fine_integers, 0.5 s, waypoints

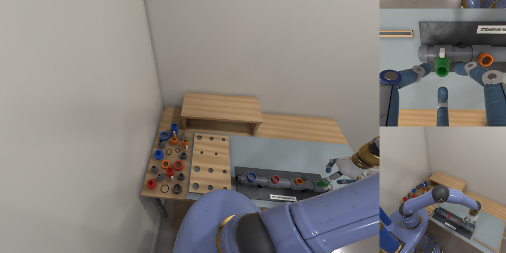R 333 -418 158, 1 -1 -100, 50 86 0, 43, tips 0 -29 146, 25 15 147, -26 15 146. Base. Camera 15 158 841, 61 6 -79, 10 -100 0
33303,-41836,15753,8185,30228,-105,4256,0,-2899,14645,2538,1478,14661,-2553,1473,14650,0,0,0

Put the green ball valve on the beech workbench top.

33303,-41785,13186,8188,30229,-110,4234,0,-2905,14643,2552,1476,14656,-2566,1473,14644,6,11,0
